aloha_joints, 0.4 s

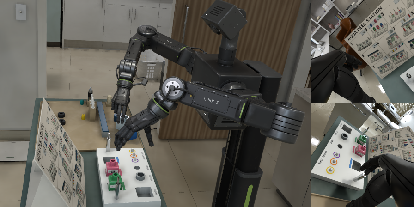R joints 109 55 -115 128 91 -39 1, 411 -97 163, 1 -1 -100, 35 94 -1, 69, tips 12 -1 105, 20 79 106, 5 80 105, -8 34 55, -18 33 50. L joints -5 104 18 123 86 -64 41, 453 344 290, 0 0 -100, -100 0 0, 81, tips 13 10 103, 18 -89 104, 3 -90 105, -11 -90 102, -24 -88 86. Torso joints 780. Base. Camera 676 1289 836, -25 -89 -39, -97 23 11
[-0.079, 1.812, 0.321, 2.147, 1.496, -1.122, 0.718, 1.00, 0.013, 0.010, 0.103, 0.018, -0.089, 0.104, 0.003, -0.090, 0.105, -0.011, -0.090, 0.102, -0.024, -0.088, 0.086, 1.895, 0.960, -2.014, 2.229, 1.585, -0.682, 0.024, 0.85, 0.012, -0.001, 0.105, 0.020, 0.079, 0.106, 0.005, 0.080, 0.105, -0.008, 0.034, 0.055, -0.018, 0.033, 0.050, 0.780, 0.000, 0.000, 0.000]

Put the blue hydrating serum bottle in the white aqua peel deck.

[-0.081, 1.814, 0.321, 2.147, 1.495, -1.121, 0.719, 1.00, 0.013, 0.010, 0.103, 0.018, -0.089, 0.104, 0.003, -0.090, 0.105, -0.011, -0.090, 0.102, -0.024, -0.088, 0.086, 1.834, 1.153, -1.965, 2.201, 1.965, -0.857, -0.705, 0.85, 0.012, -0.001, 0.105, 0.020, 0.080, 0.106, 0.005, 0.081, 0.105, -0.008, 0.034, 0.055, -0.018, 0.033, 0.050, 0.780, 0.000, 0.000, 0.000]
